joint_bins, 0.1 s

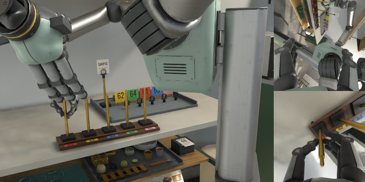R joints 98 23 -112 89 -71 7 -38, 556 -118 138, 0 0 -100, -97 -25 0, 7, tips 0 -9 144, 23 22 146, 0 16 145, -23 22 146. L joints 56 143 -61 129 -41 85 -132, 206 368 450, 11 -88 -47, 24 -44 87, 126, tips 0 76 145, 23 -74 147, 0 -74 147, -23 -74 147. Torso joints 849. Base. Camera -89 827 527, 32 -91 -27, -95 -32 -3

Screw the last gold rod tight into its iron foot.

125 129 133 126 123 126 168 0 128 128 128 128 128 128 128 128 128 128 128 128 128 128 128 128 128 128 129 255 128 128 128 128 128 128 128 128 128 128 128 128 127 128 128 128
